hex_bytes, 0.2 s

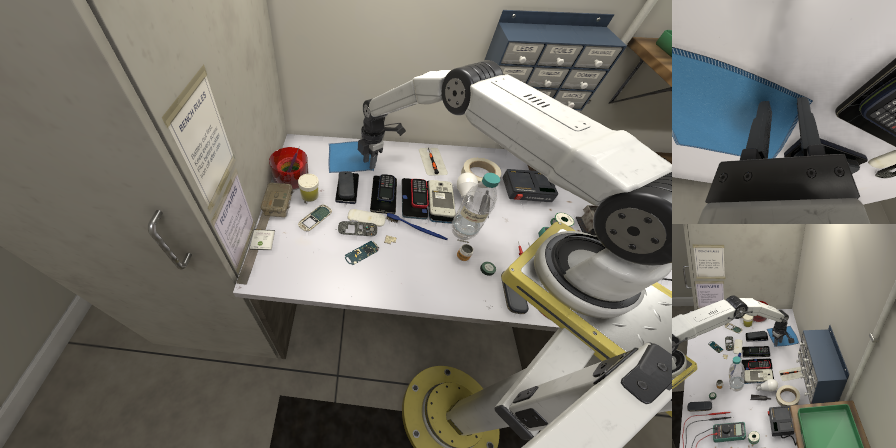R 108 662 763, -1 100 0, 51 0 -86, 26. Camera 679, 0 79 61, 100 0 0

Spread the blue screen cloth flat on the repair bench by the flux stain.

78979F7738077A99799F0
